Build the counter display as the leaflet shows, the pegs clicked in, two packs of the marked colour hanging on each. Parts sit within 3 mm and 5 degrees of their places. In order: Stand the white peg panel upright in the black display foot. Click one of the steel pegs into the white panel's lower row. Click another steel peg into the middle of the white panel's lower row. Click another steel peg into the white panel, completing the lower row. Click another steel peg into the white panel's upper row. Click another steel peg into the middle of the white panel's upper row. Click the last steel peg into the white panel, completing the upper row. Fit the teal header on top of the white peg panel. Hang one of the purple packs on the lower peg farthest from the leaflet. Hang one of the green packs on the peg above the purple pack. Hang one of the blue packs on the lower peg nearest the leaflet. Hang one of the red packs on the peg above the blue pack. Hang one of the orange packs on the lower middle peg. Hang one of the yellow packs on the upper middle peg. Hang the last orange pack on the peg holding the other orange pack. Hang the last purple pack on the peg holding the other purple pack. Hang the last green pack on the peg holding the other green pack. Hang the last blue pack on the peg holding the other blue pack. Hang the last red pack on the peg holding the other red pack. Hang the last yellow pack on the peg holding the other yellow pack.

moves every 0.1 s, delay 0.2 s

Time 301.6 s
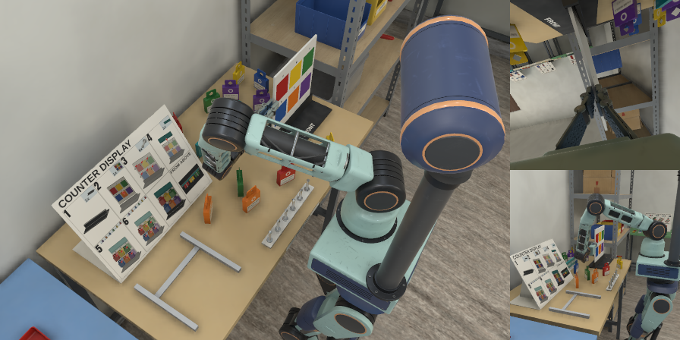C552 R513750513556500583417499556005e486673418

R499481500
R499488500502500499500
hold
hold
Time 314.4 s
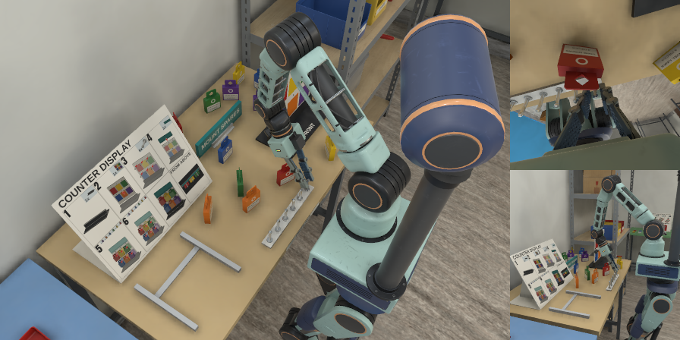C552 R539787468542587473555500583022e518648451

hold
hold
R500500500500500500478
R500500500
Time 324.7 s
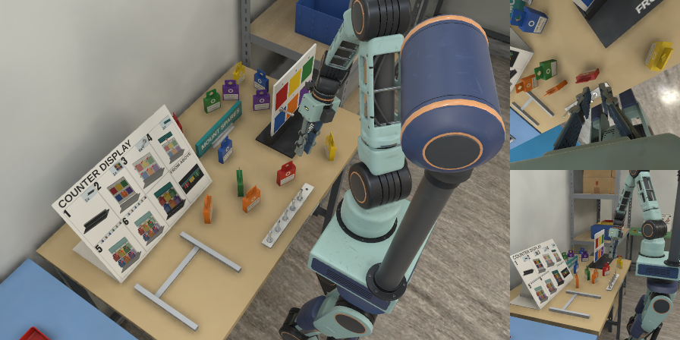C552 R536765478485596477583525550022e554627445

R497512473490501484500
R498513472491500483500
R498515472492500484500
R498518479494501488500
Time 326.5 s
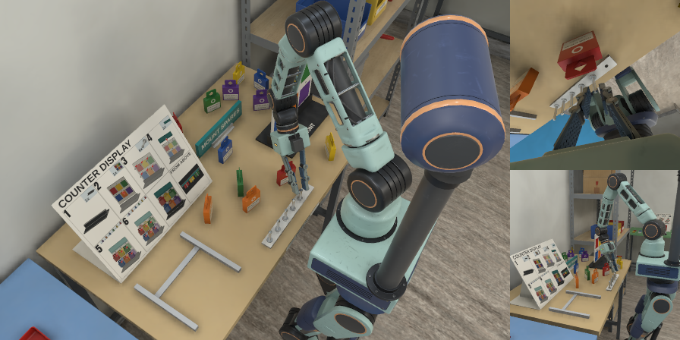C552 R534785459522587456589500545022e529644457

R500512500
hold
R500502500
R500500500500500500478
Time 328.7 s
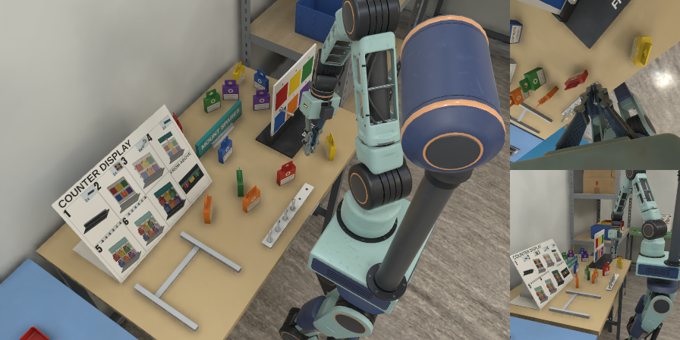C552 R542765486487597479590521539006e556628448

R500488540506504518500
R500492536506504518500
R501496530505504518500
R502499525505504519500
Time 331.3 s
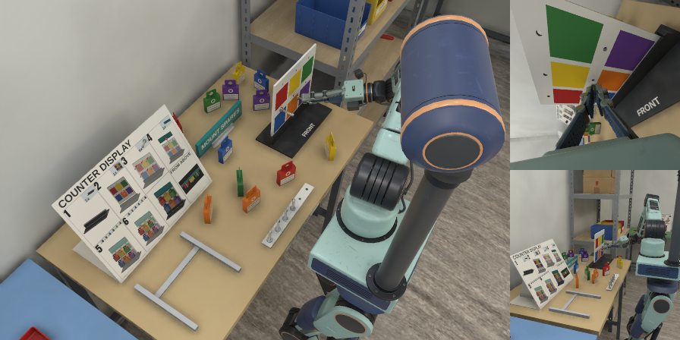C552 R543764535404525513528586542006e605672481

R495499503505500498500
R495499503508501495500
R496499502511501493500
R496499502512500492500
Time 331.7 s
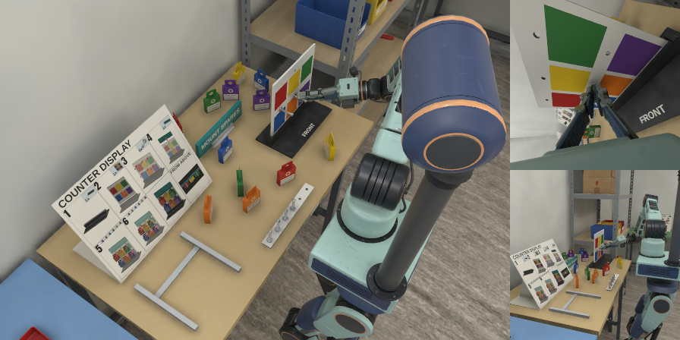C552 R540764537405527514531584546006e603670481

R496499502513500491500
R495499502513500491500
R495499502513500492500
R495499502513500492500
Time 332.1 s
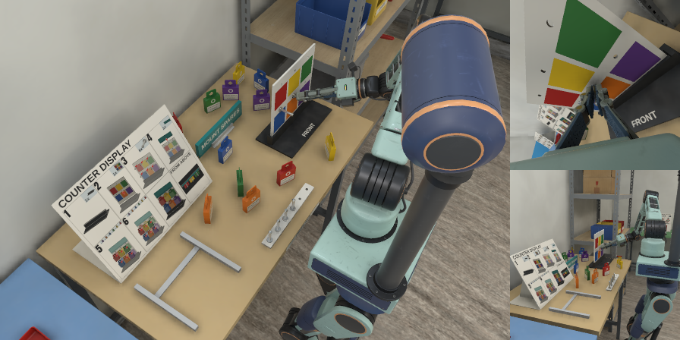C552 R539763537409536520541569559006e601662478

R496499502513500492500
R496499501513500491500
R496499501513500492500
R496499501513500492500
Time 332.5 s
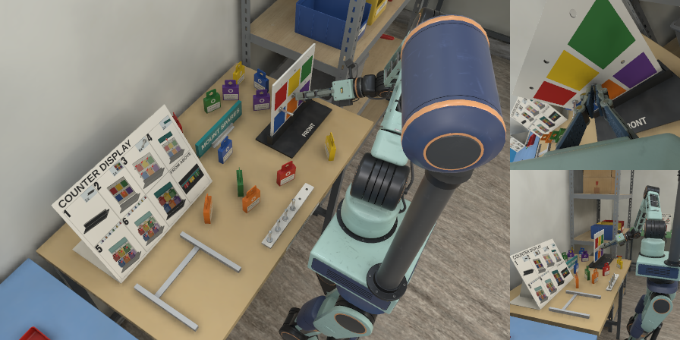C552 R539763537414543527548551571006e600656474

R496499501513499492500
R496499501513499491500
R496499501513500492500
R496499502512500492500
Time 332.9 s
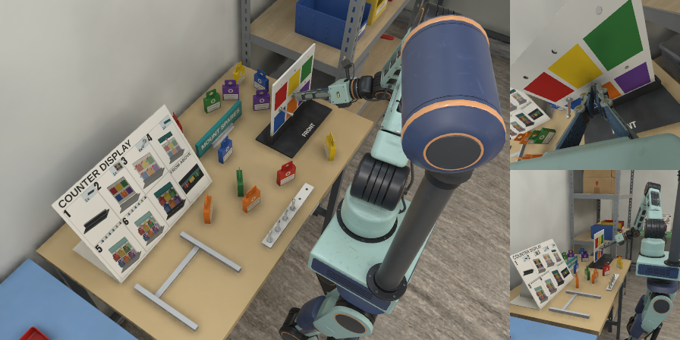C552 R538763537419547535553533578006e599652472

R496499502510499493500
R497499501508499495500
R500500500505500498500
R502500498
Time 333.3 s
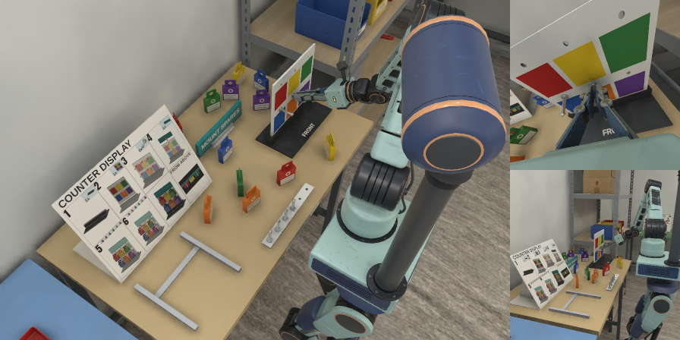C552 R538763536426550544556511582006e598648469

hold
R502499499
hold
hold
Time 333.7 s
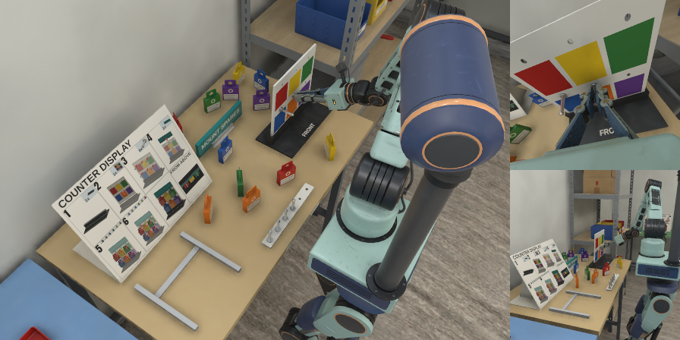C552 R538763536426550546556508582006e598649469

R501499499500500500515
hold
R501500499
hold
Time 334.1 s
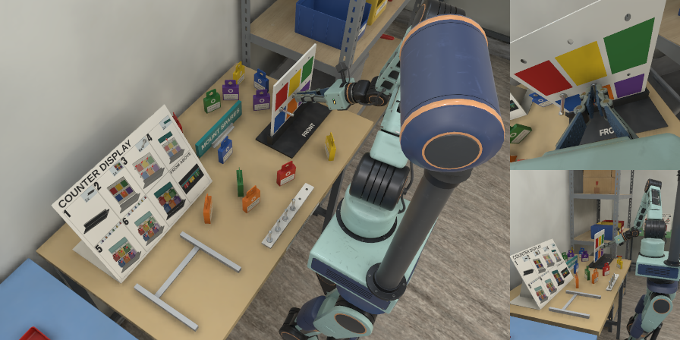C552 R538763536426550545556508582008e598648468

hold
hold
R513500491
R526500482500500499500
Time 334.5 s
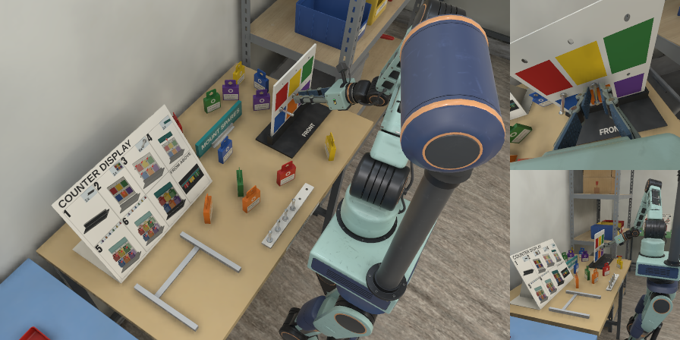C552 R539762536426550546556508582022e598648468

R530497479496501495500
R527495480491502490500
R521494483488502487500
R520493485487502486500
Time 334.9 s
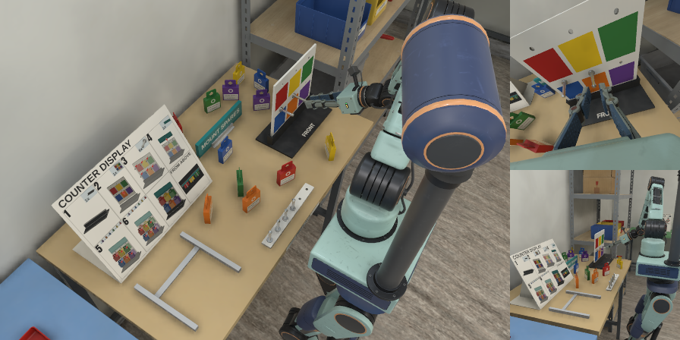C552 R550762527431558544558509581022e598641461

R519494486487503486500
R518494485487504485500
R517495483487504485500
R517497481486504485500
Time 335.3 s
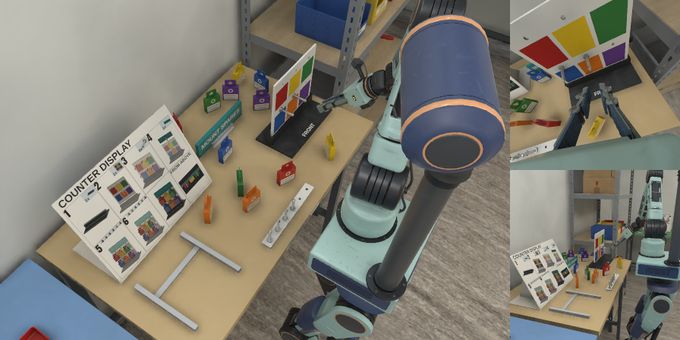C552 R559759521447578534564511576022e587631451

R517500478486504486500
R516501476486504486500
R515504472486505486500
R513507469486505486500
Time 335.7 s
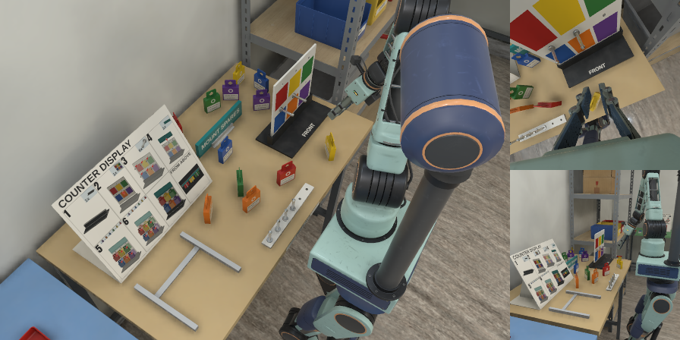C552 R566758511466592519571511569022e576626445

R507509466486506486500
R500510463486506487500
R490510460486505487500
R480511457485505487500
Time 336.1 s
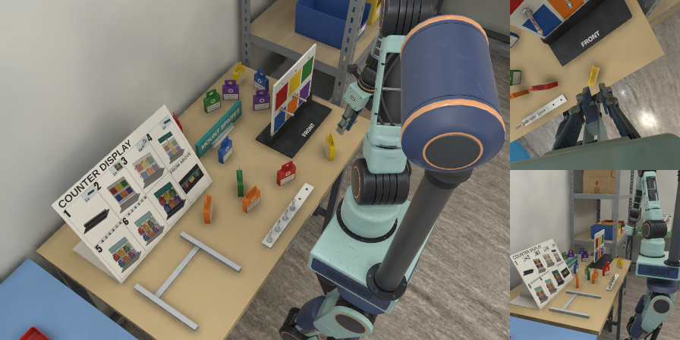C552 R570762496486599502579510560022e567624442

R471511457486505487500
R465511458487504488500
R462511461488503490500
R460510462488503491500
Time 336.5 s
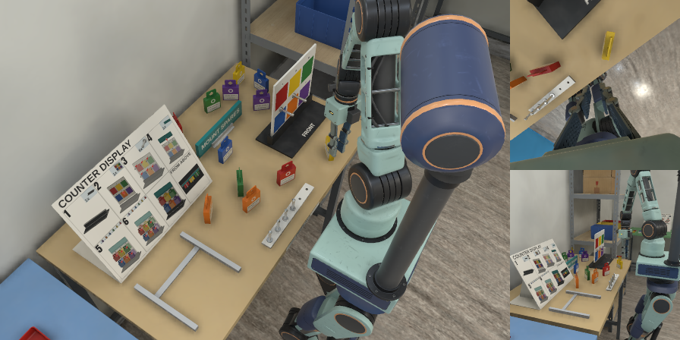C552 R560766480502599485584507553022e558625442

R459510463489503492500
R458510463489503492500
R459511464490504492500
R462512467490503493500
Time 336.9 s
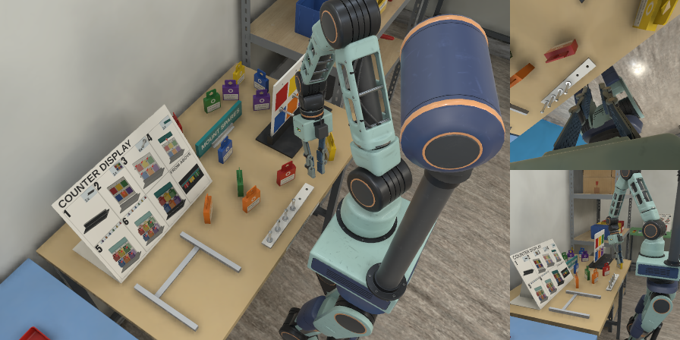C552 R541771462516593467587502549022e540630444

R472514476493502496500
R483515485495502498500
R492510493
hold
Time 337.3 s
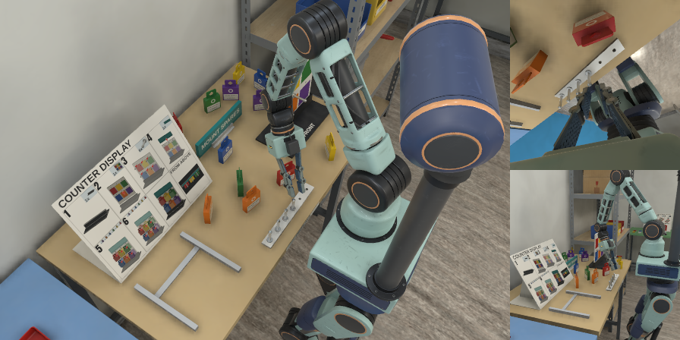C552 R528777450523587456589499545022e528638447

hold
hold
hold
hold
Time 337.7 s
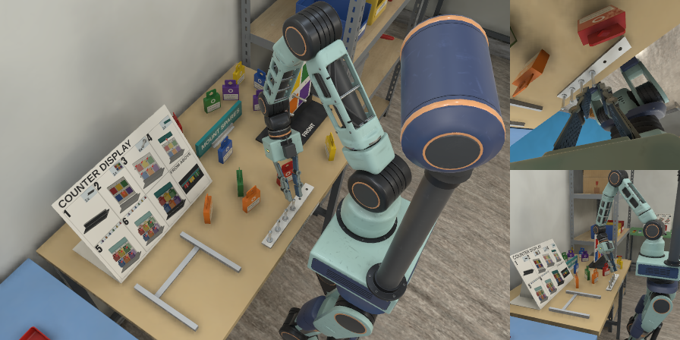C552 R528778450522587455589500545022e528638448

hold
R500511500
R500520501
R500521501
R500518500
R500515500
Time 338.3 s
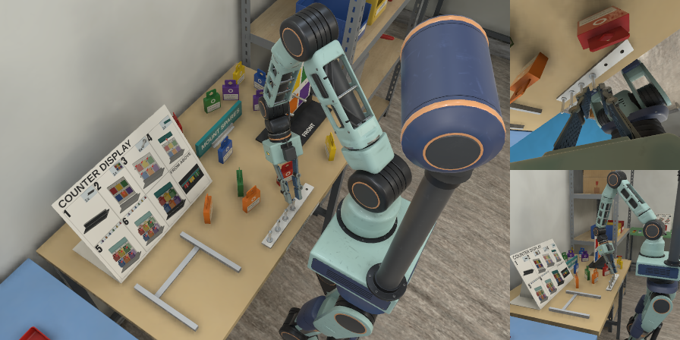C552 R528782450522587455589500545022e526641450

R500512500
R500507500
hold
hold
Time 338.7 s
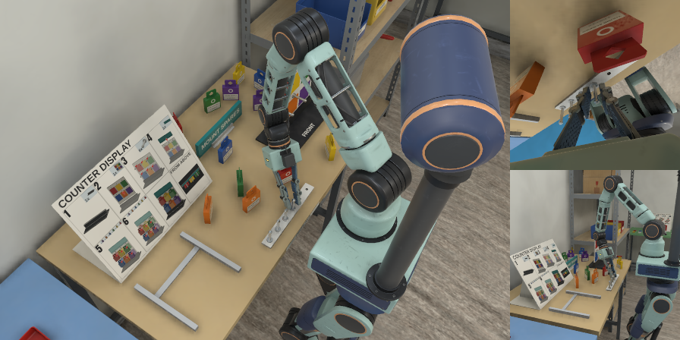C552 R528789450523587455589500545022e523647455

R500499500500500500478
hold
R500500500
hold
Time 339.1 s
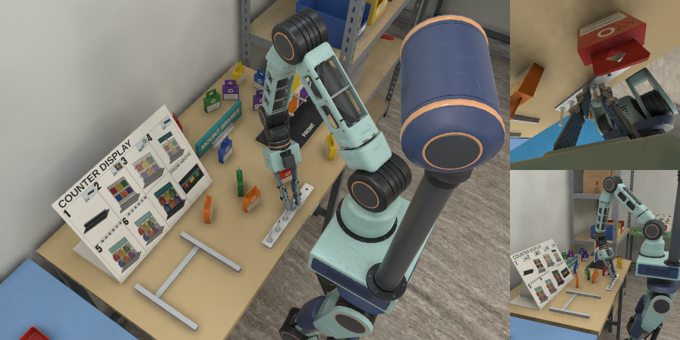C552 R528790450522587455589500545021e523647455

hold
hold
hold
hold
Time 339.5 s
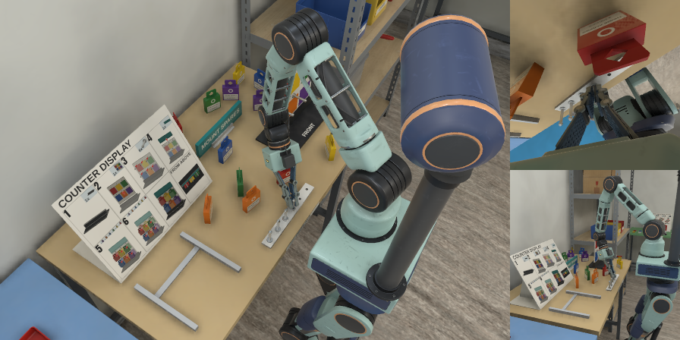C552 R528789450522587455589500545006e523647455

R503489506502499501500
R507478513505498503500
R513475525509496505500
R518479532512493506500
R521482538514492506500
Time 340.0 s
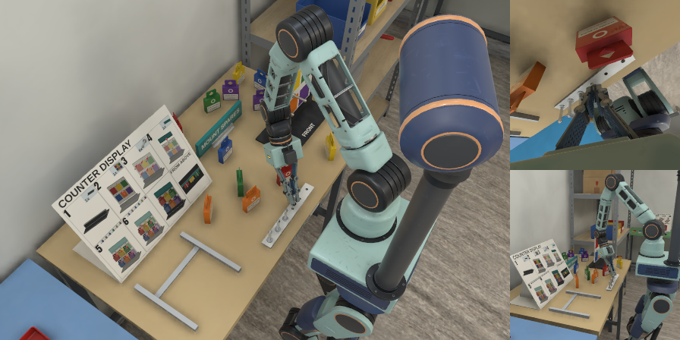C552 R530784454520590461588501547006e529639450

R521484540514492507500
R521484542514492507500
R519485544515492507500
R517486547515491507500
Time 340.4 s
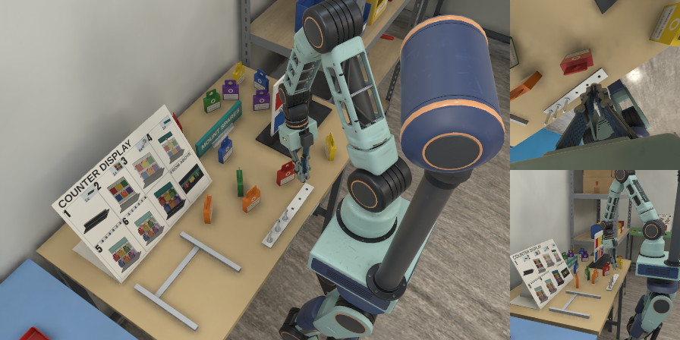C552 R539776471513597481582500557006e542630444

R516487548514491507500
R514489550513491506500
R513490552513491506500
R511491552513491506500
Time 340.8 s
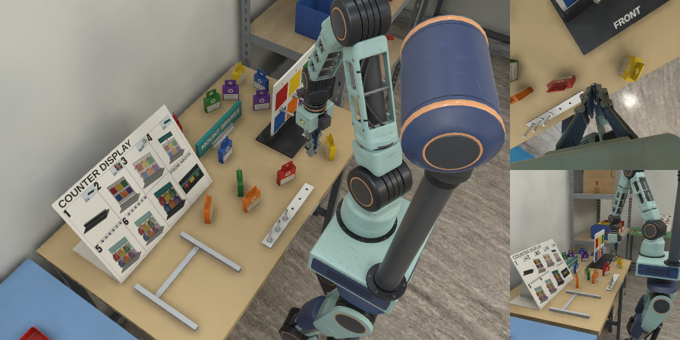C552 R546770491503600503575496566006e552626443

R510492552512491506500
R508493552512491506500
R507494552513491506500
R507495547514491507500
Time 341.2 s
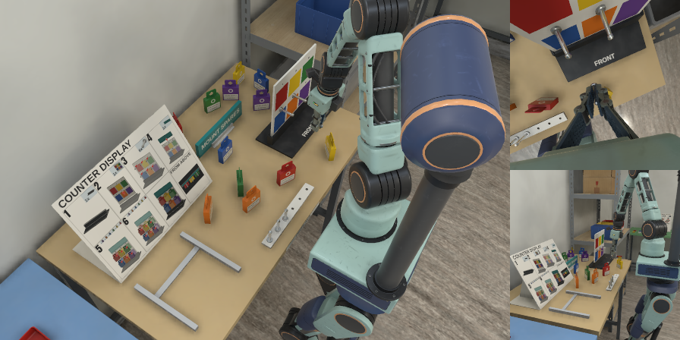C552 R550766511494598519566490574006e560627447

R506495540515491508500
R505496532515492508500
R505497526515493508500
R504498521515493509500
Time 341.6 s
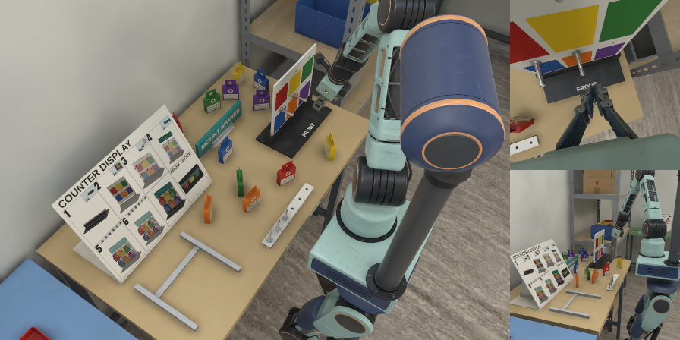C552 R554764533480590538556479580006e583632455

R503498516516493509500
R502498511516493510500
R501498508516494510500e582556487
R502499506516494510500
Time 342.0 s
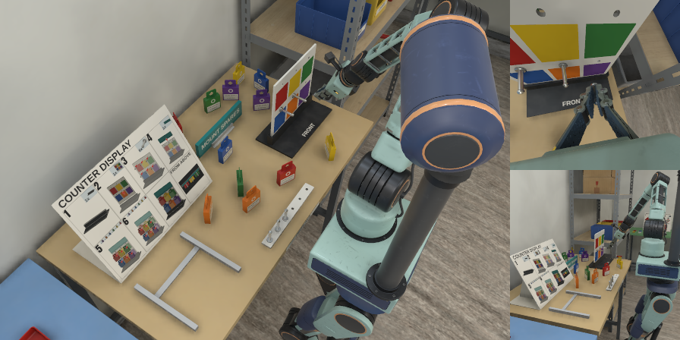C552 R556764542466577553551467580006e615646455

R502499505516494510500
R500499506516494510500
R498500506515494509500
R493500508512496506500
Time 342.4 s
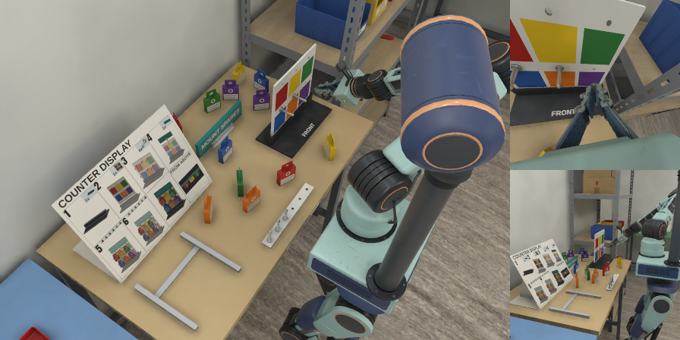C552 R557763544451558565549456576006e643674447

R489500510507498504500
R489500507503499502500
hold
hold
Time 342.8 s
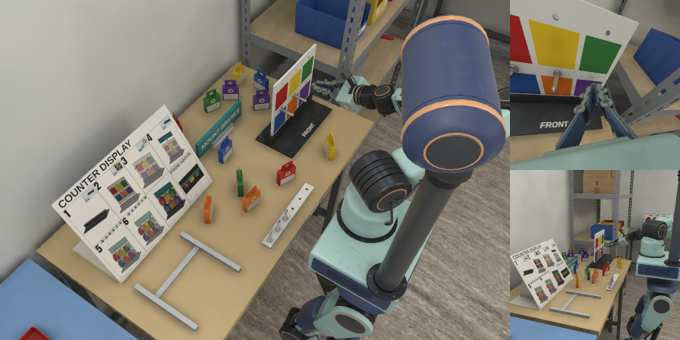C552 R554763548443544570548449571006e649692446

hold
R500501500
hold
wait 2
R494501503
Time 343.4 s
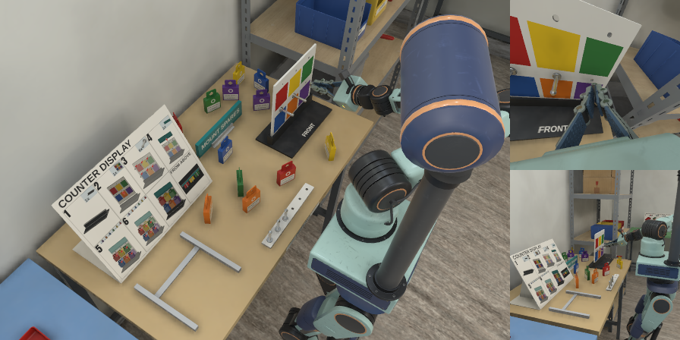C552 R553763548443544570548449571006e649692446

R488502506500499500500
R488502506
R491501505499500500500
R495500503495500503500
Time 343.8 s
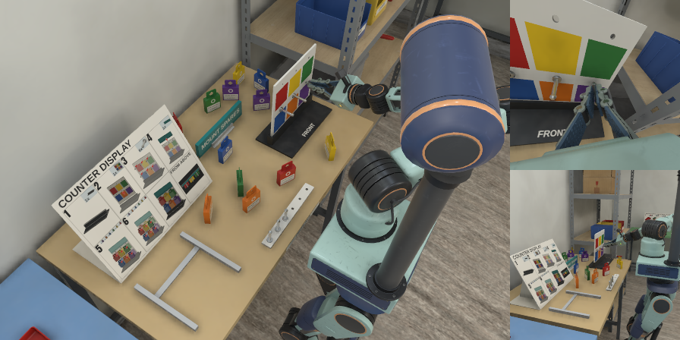C552 R550764550443543569548449572006e647692449

R496500504492500505500
R497500504489500507500
R497501504488500508500
R497501504488500509500
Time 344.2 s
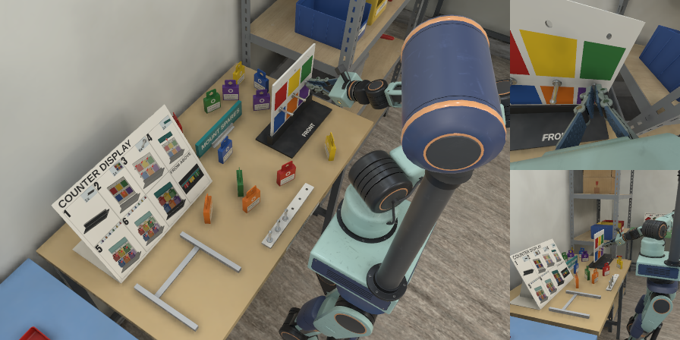C552 R549764551441547566550458576006e646690451

R497501504488500509500
R496501504488501509500
R496501504487501509500
R496500504487501509500
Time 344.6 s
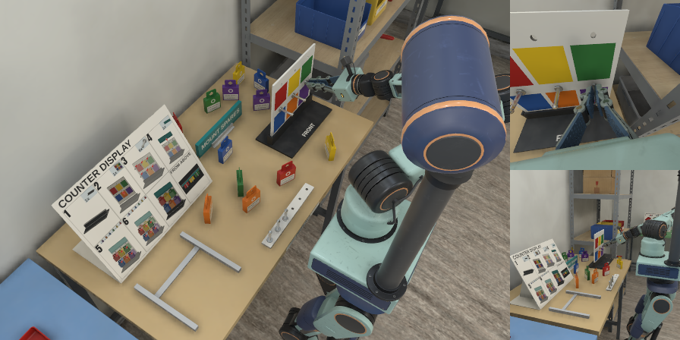C552 R549764552433550555555483582006e644687453

R497500503488500509500
R497500503488500509500
R497500503488501509500e492498511
R497500503488501509500
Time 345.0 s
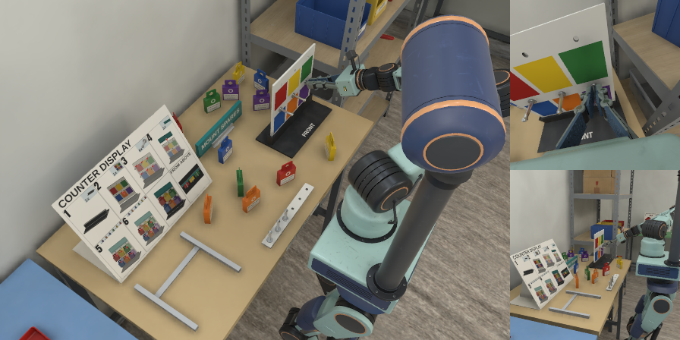C552 R549763552427551546555503583006e642685455

R497501503488500509500
R497501503487500509500
R497501503488501508500
R497501503490501506500
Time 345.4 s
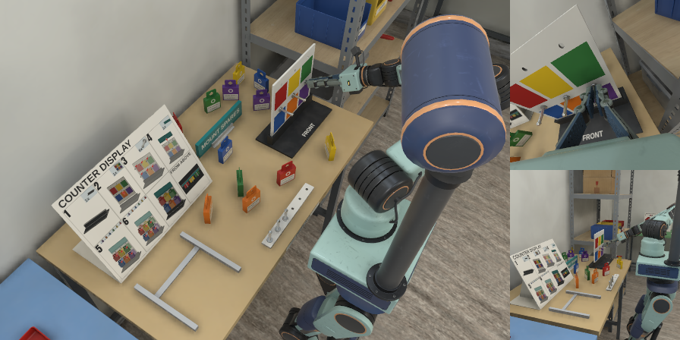C552 R550763553420548535553529580006e639685460

R497500502493501505500
R500500500496501503500
R502500498
hold
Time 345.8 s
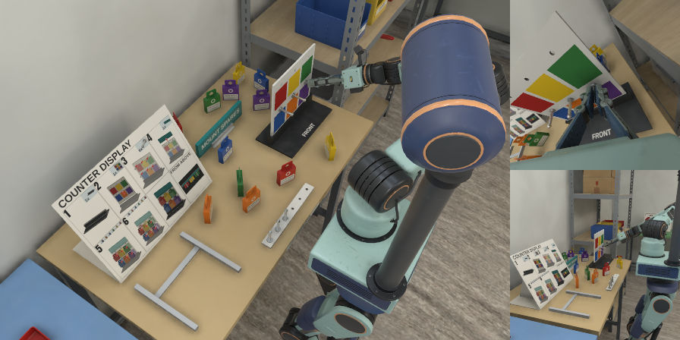C552 R550764553417546531551541575006e637686462

hold
hold
R501500499500499500515
hold
hold
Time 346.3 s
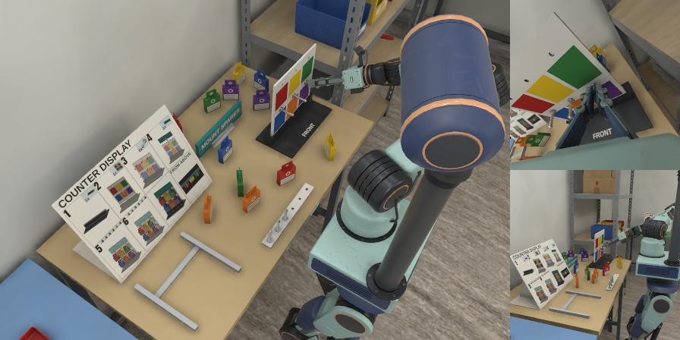C552 R550764553417546531551541575006e638686461

hold
hold
hold
hold
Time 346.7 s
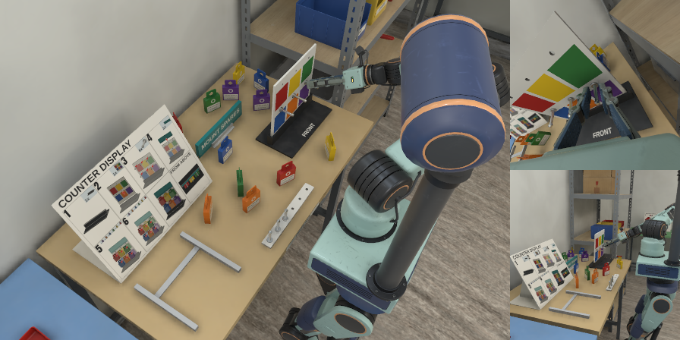C552 R551764552417546531551541576022e638686461

hold
R513500492
R523500481499501500500
R520497467496501496500
R506495458492501491500
R496494453488502488500
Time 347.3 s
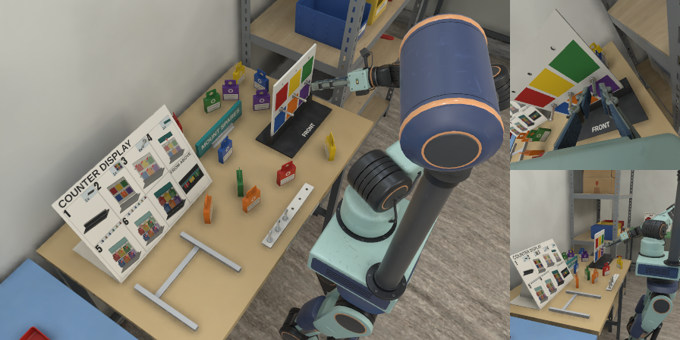C552 R557764547417547531552542574022e641682454

R491495452487503487500
R487495452486503486500
R485496454486502486500
R484498456486502486500
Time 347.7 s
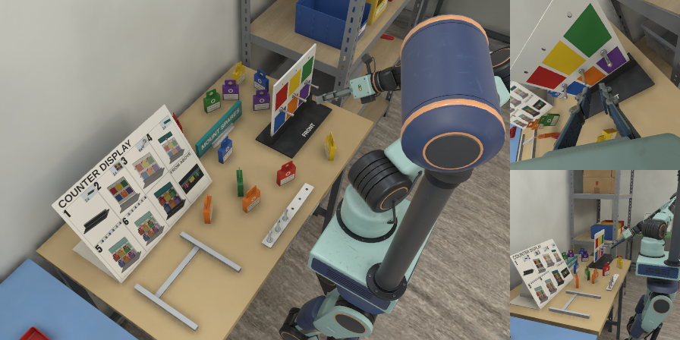C552 R556761526429566525563543565022e631656447

R483499456486503486500
R481500457486503487500
R480501459486502487500
R479502459486502486500
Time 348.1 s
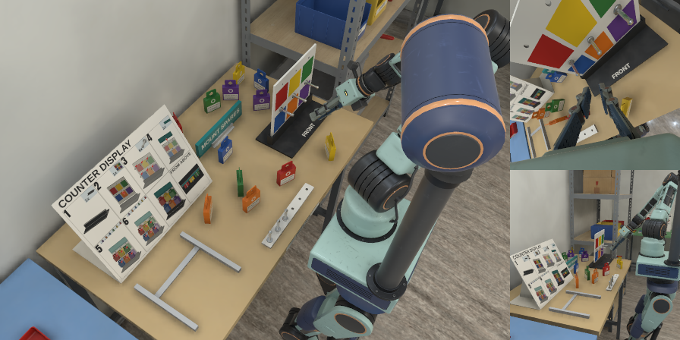C552 R549760507445583514575541553022e609635444

R478503459486503486500
R478504459486503486500
R480505460486502486500
R481507459486502486500
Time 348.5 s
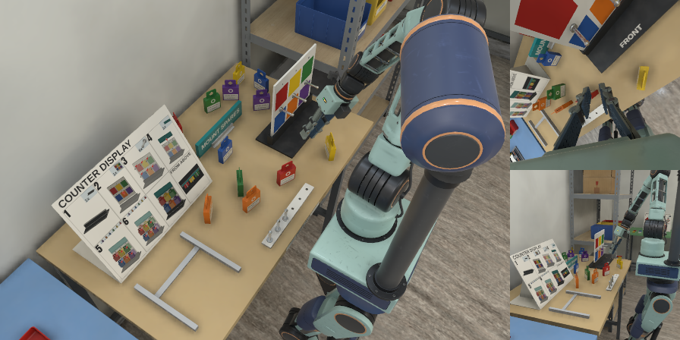C552 R540761489463593499585534541022e585626442

R482509458487503487500
R483510458487503487500e476504511
R484511457486503486500e477508516
R486512458486503486500e475511520
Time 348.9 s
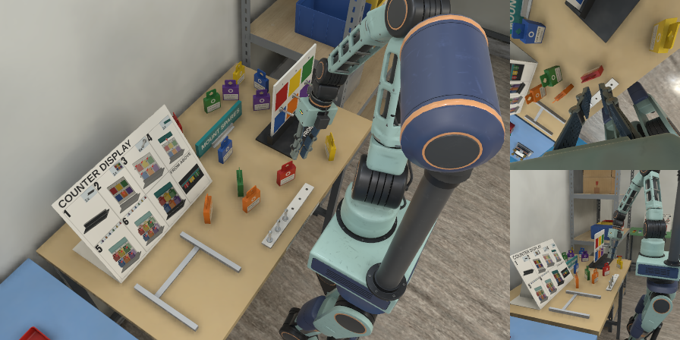C552 R533764474480597483591525533022e574625443

R487514456487504487500e474513522
R487516456487504487500
R488518460488503488500
R492519471491502491500
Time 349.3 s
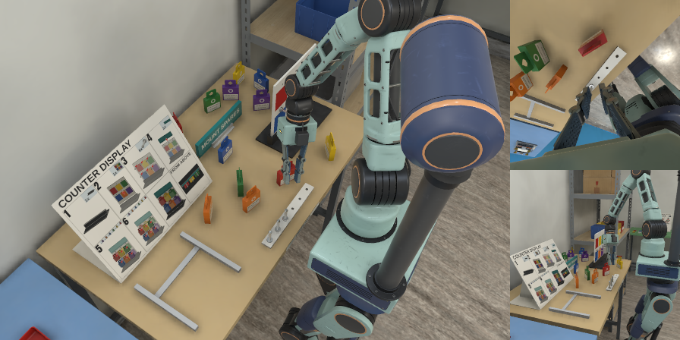C552 R526770453501593463597509524022e559631454

R495518481494501495500
R498510492497501498500
hold
R500500500
